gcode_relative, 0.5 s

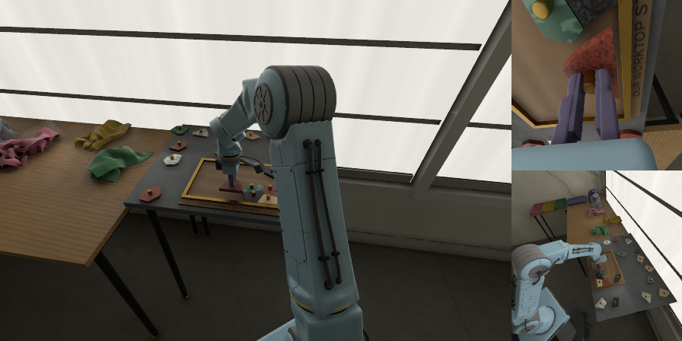R 567 -51 911, 1 0 -100, -83 55 -1, 12. Base. Head -27 40. Camera 15 147 1446, 68 -35 -64, -45 -89 0

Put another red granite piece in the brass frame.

G91 G1 X-0.3 Y1.9 Z-13.5 A0.0 B0.0 C0.5 S7.1
